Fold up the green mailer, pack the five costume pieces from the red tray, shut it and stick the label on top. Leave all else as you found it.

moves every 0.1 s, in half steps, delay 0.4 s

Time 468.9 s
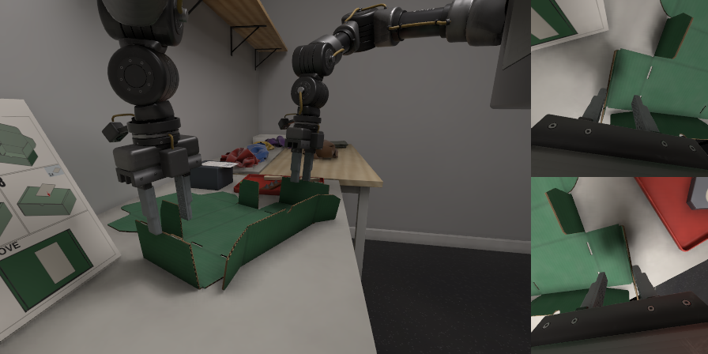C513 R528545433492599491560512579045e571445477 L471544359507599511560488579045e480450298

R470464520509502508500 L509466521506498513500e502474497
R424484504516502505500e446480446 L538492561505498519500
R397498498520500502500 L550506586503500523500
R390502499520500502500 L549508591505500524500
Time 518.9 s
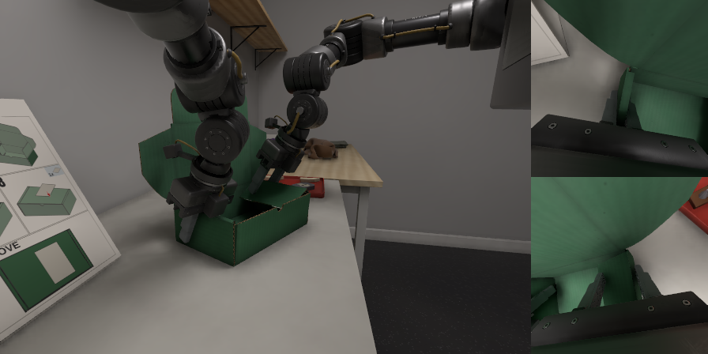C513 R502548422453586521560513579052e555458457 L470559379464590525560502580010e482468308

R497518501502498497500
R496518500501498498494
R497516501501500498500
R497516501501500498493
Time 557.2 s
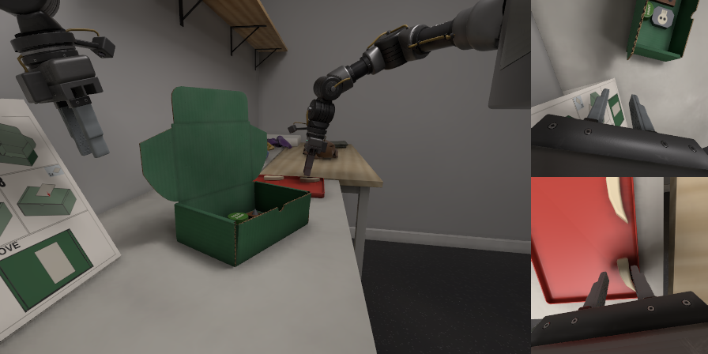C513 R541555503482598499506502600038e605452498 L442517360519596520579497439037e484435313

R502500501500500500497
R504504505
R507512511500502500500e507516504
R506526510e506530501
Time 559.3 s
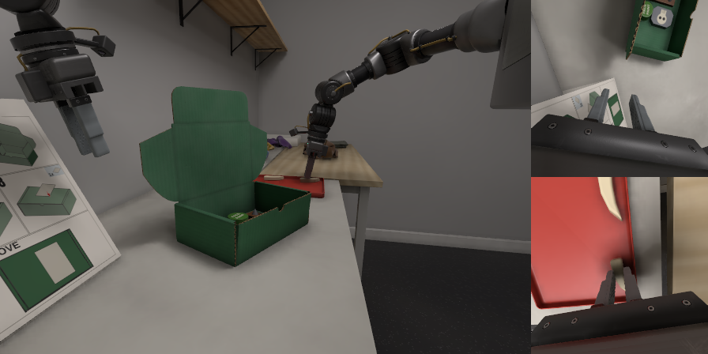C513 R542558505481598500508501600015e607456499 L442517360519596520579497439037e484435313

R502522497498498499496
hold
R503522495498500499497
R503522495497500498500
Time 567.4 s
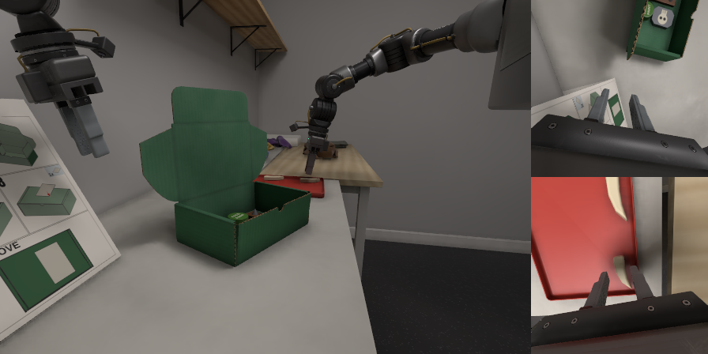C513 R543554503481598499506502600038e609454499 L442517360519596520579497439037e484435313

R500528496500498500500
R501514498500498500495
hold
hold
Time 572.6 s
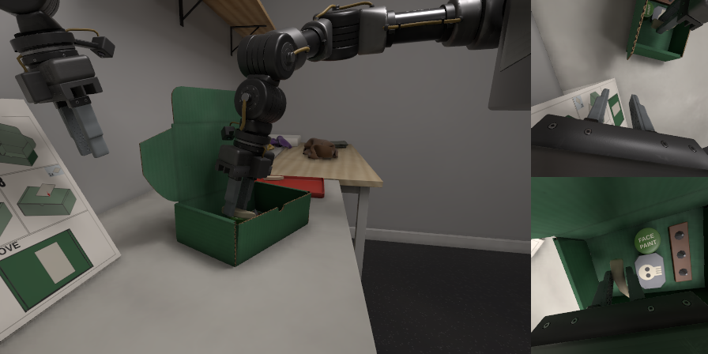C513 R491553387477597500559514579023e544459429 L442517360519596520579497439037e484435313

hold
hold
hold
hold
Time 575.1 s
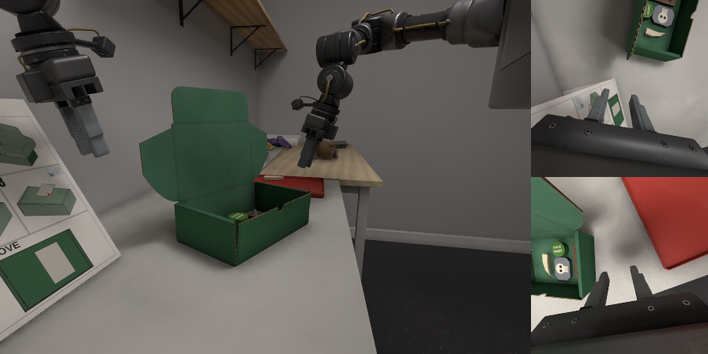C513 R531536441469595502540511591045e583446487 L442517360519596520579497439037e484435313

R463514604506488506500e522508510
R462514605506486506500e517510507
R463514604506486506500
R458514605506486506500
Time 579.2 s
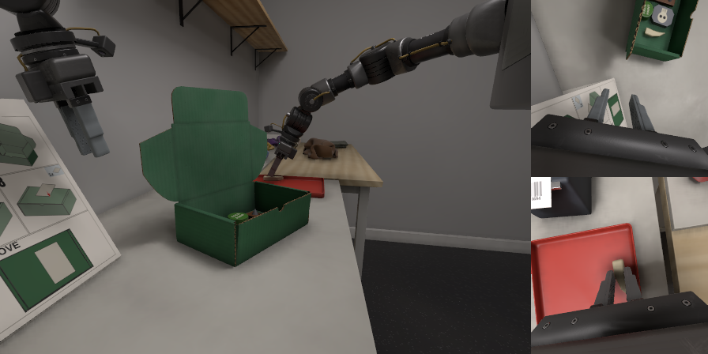C513 R509558509457590504510501600017e592465491 L442517360519596520579497439037e484435313

hold
R504522498498500496497
hold
hold
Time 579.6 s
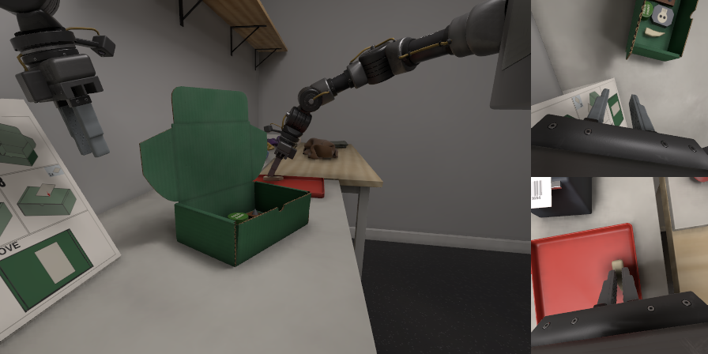C513 R509558509457590503509501600010e591465491 L442517360519596520579497439037e484435313

R502516497
R503484495
R504448486
R511424465497504501500
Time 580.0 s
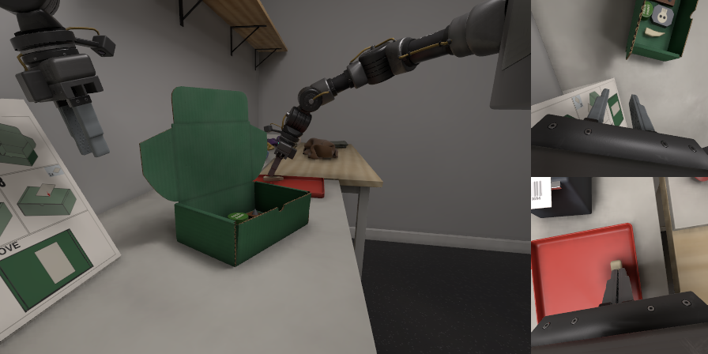C513 R509558509457590503510501600001e591465491 L442517360519596520579497439037e484435313

R526428434496508502500e546446524
R537450415495512501500
R540472407495514501500
R540488403495514501500
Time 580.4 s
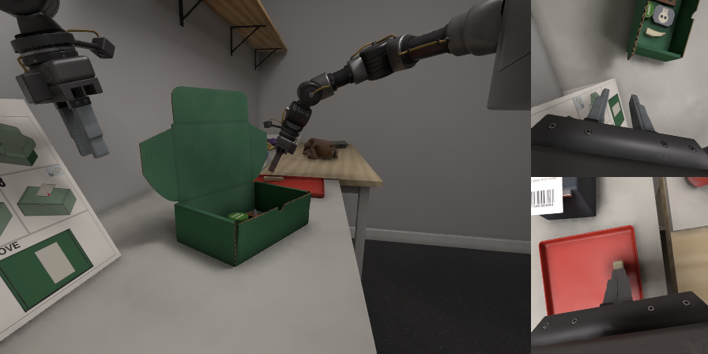C513 R510551507458591502510502600000e593461492 L442518361519596519579496439037e484435313

R540490398494514503500
R539488396492514502500
R539486393493514500500e492492498 Le500502500
R541486392495514501500e479490492
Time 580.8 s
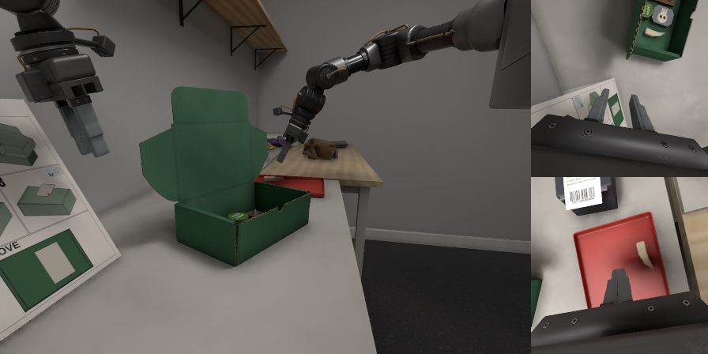C513 R518542490457590504519505598000e602453497 L442517360519596520579497439037e484435313

R543486393495514501500e470490487
R531490393493514500500e448490477
R517494394493514500500e423490465
R495494393495514501500e399490447
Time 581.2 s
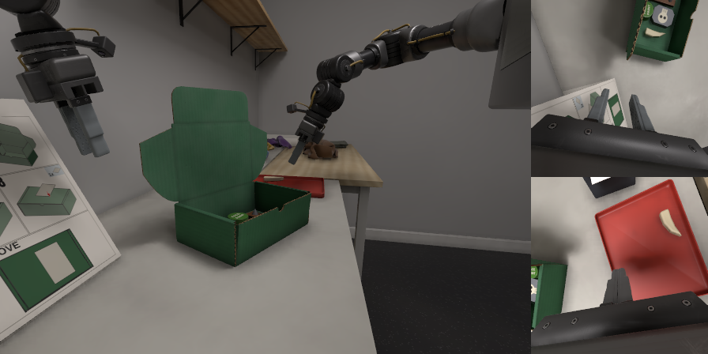C513 R526539468456590504529510595000e604452498 L442517360519596520579497439037e484435313

R475496391495512501500e386488430
R456498396495512501500
R441500406496512502500
R432502417497510501500
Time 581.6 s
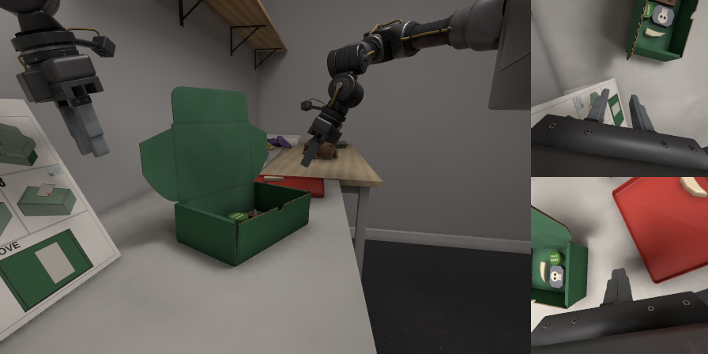C513 R532537446455589505538514591000e594450493 L442517360519596520579497439037e484435313

R428500421496508500500
R425500422495508501500
R423500421496508502500
R424504424496508502500e443504414
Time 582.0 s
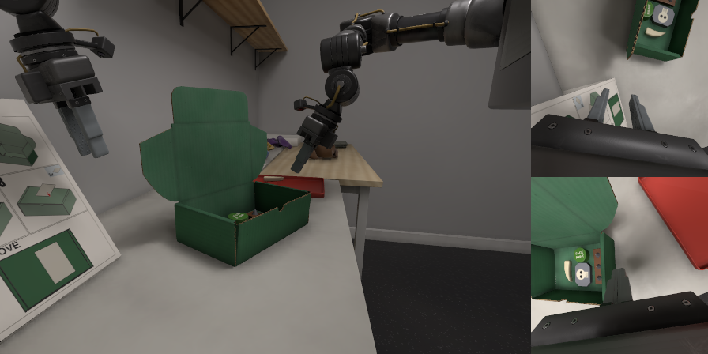C513 R522537425454589506546518587000e571449477 L442517360519596520579497439037e484435313

R420504422496508502500e448506410
R422506423496508502500
R423506421496508502500
R423506421496510502500
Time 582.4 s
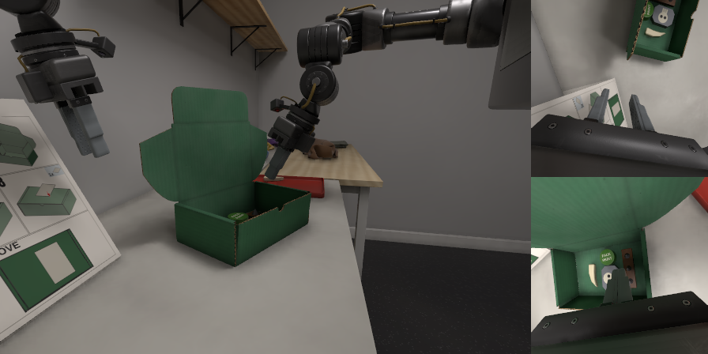C513 R506537408454589506551521584000e557450459 L442517360519596520579497439037e484435313

R430506425496508502500
R456504452499504502500
R484500484
hold
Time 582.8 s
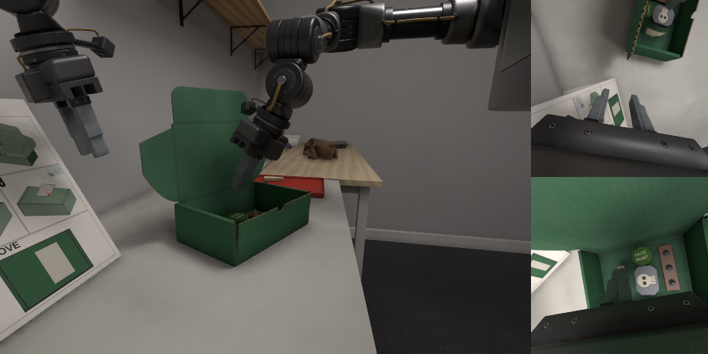C513 R490539391454588507556523580000e547453440 L442517360519596520579497439037e484435313

hold
hold
hold
R534496508500498500500
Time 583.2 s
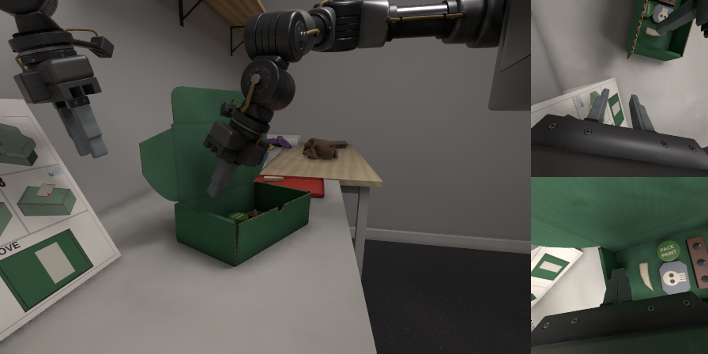C513 R482539383454588507558524578000e544455426 L442517360519596520579497439037e484435313

R568490523501496498500
R578488549502494497500
R574492572501492494500e527478585
R571498585501492494500
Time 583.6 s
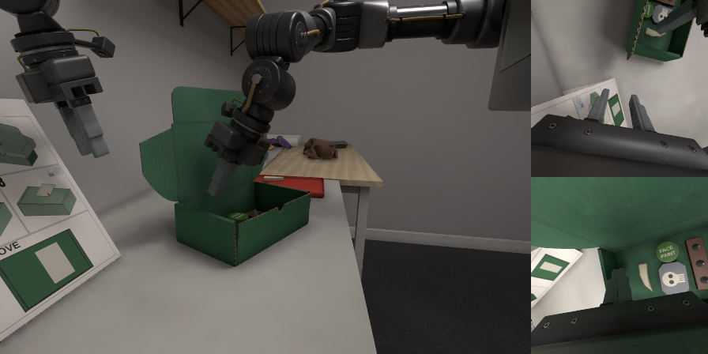C513 R483539383453588507558524578000e544455427 L442517360519596520579497439037e484435314

R572500588501490494500
R573500586501490494500
R573496586503492495500
R573496586503492495500
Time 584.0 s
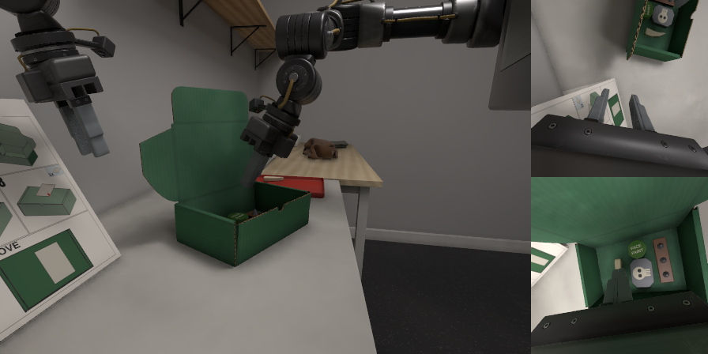C513 R498537395455589506554522581000e548452441 L442517360519596520579497439037e484435314

R573496586501492494500e567488587
R570498587502490492500e574488584
R566498589502490492500e585490581
R559502594501490494500e592498581
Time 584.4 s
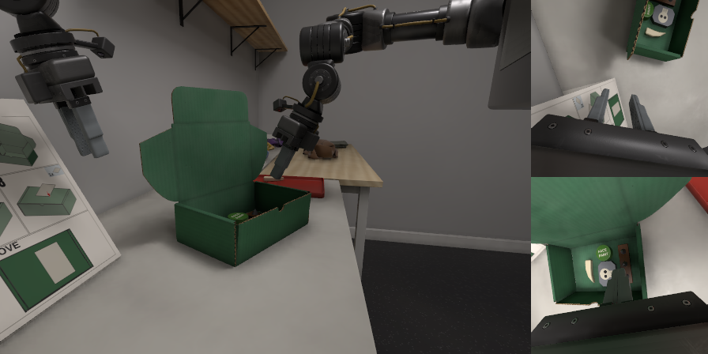C513 R513537413458591504550519585000e558450461 L442517360519596520579497439037e484435313

R545504602502488492540
R524502606504486493540
R507508608502486492540
R488504601502486492540
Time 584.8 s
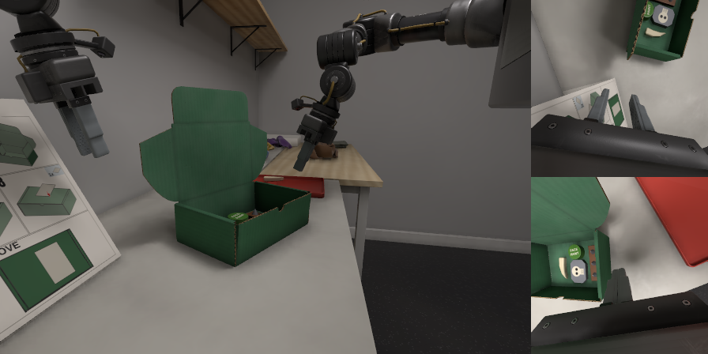C513 R527537431462592503544516588000e573448479 L442518360519596520579497439037e484435314

R476504597503486490528
R467508594505486491500
R463512596504486493500
R459516599504484493500
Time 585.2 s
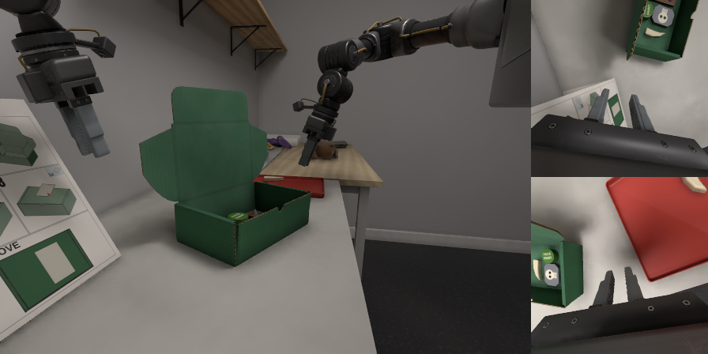C513 R531537454467594501536512592027e593449493 L442517360519596520579497439037e484435313

R457516598504484493500
R456516600505486491500e454498476
R456518600505486491500
R458522593504486493500
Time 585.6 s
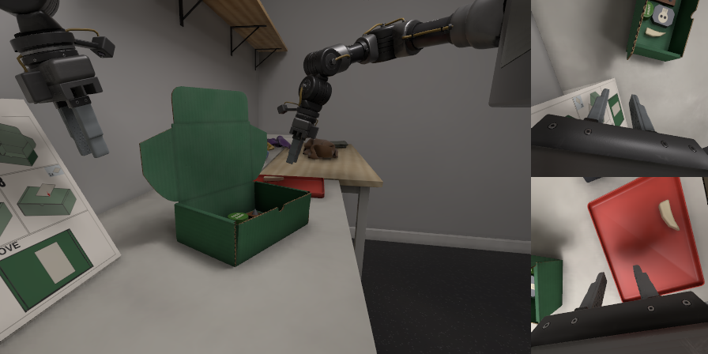C513 R524539474472596500527508596047e596449495 L442517360519596520579497439037e484435313

R464532583504488493500
R474552557503492495500
R482562527503496499500
R493546508
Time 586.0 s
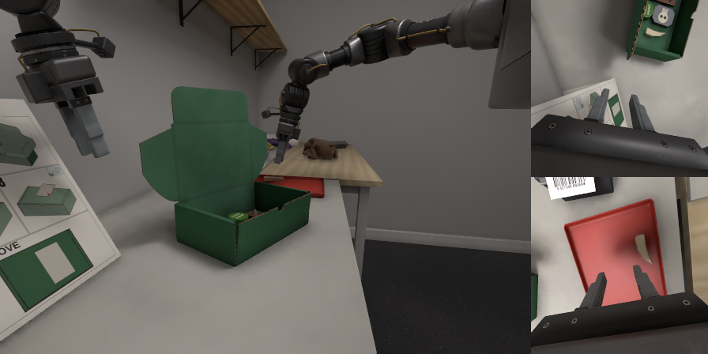C513 R515543495478598499516504599047e588450490 L442517360519596520579497439037e484435313

hold
hold
hold
hold
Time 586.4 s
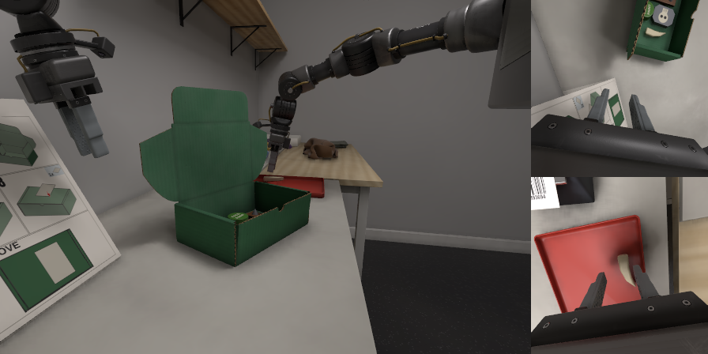C513 R510554505481598499511503599047e576459481 L442518360519596520579497439037e484435313

hold
hold
R502506508500500500495
R503514515
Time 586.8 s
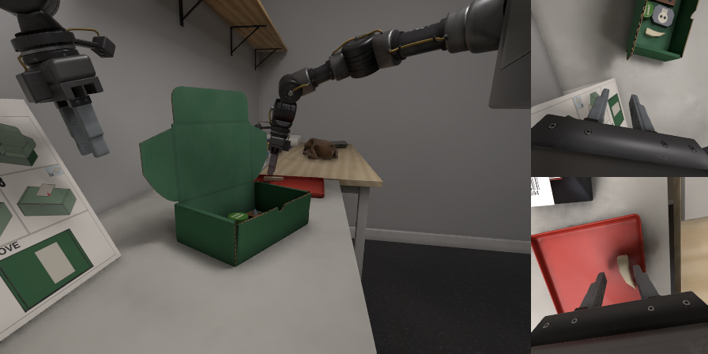C513 R510555505481598500511502599047e575461480 L442517360519596520579497439037e484435313

R501530510500500500495
R499540502500502500494
R499530497
R500510500
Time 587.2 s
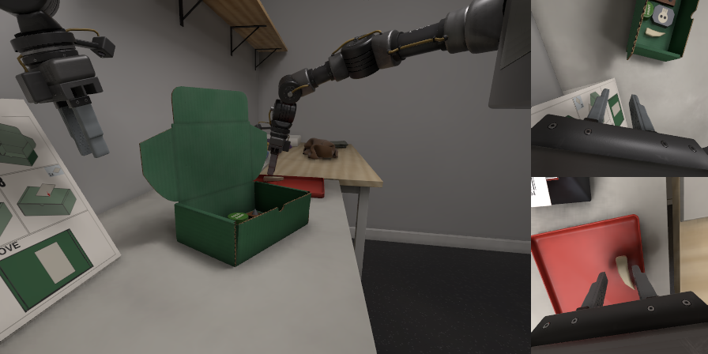C513 R510556506481598500511502599042e575461480 L442517360519596520579497439037e484435313

hold
R502498501500500500495
hold
R500500500500500500495
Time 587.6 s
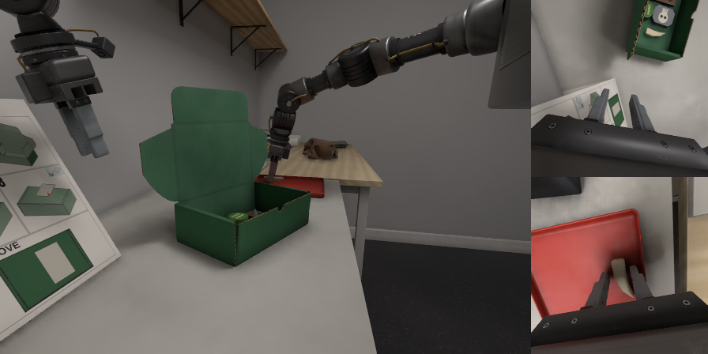C513 R510562507481598500512502599036e573467477 L442518360519596520579497439037e484435313

hold
R500500500500500500495
hold
R500500500500500500495
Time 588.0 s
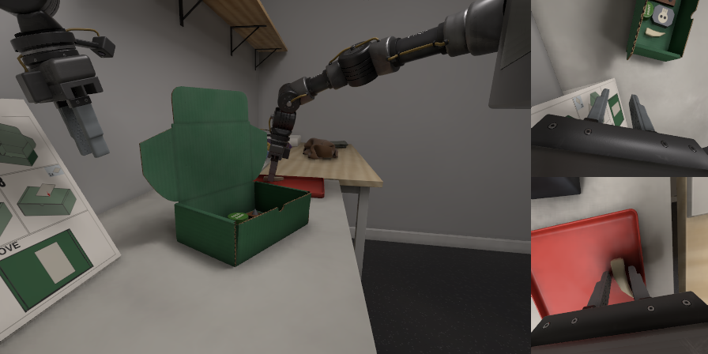C513 R510562507481598500512502599027e573467477 L442517360519596520579497439037e484435313

hold
R500494500500500500495
R500462500
R500430496500500500504
R512422472498504499500
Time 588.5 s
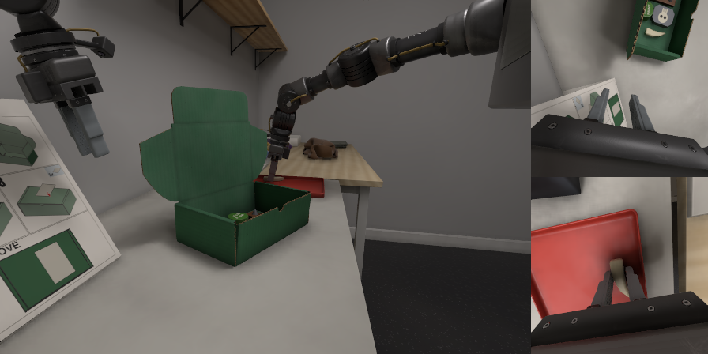C513 R510562507481598500512502599023e573467477 L442517360519596520579497439037e484435313

R524430442497506501500
R535450419495510501500
R540472410493512500500
R542486399493514500500
